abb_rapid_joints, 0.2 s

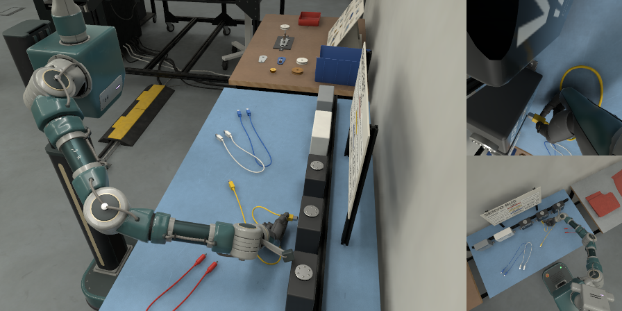R joints 49 36 -55 55 113 -58 98, 666 -131 41, 31 95 -1, 1 -1 -100, 2, tips 16 35 124, 16 58 125, 7 45 63, -10 43 56, -22 41 51. Torso joints 706. Base. Camera 716 -843 845, -21 75 -63, 97 24 -3
MoveAbsJ [48.6,36.5,-55.0,55.1,112.9,-58.2,97.6], vmax, fine, tool0;
g_MoveTo 1.6;
Set_thumb [16.4,34.9,123.8];
Set_index [16.2,58.1,124.5];
Set_middle [6.7,44.9,63.0];
Set_ring [-9.8,42.9,55.6];
Set_little [-21.7,41.4,50.8];
Set_torso [706.1];
Set_base [0.0,0.0,0.0];

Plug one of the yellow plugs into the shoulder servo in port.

MoveAbsJ [48.6,36.6,-55.0,55.2,112.8,-58.1,97.7], vmax, fine, tool0;
g_MoveTo 0.0;
Set_thumb [15.6,44.9,120.8];
Set_index [17.8,48.3,120.9];
Set_middle [6.6,44.9,62.9];
Set_ring [-9.9,43.2,55.2];
Set_little [-21.1,40.6,51.6];
Set_base [-0.1,0.0,0.0];
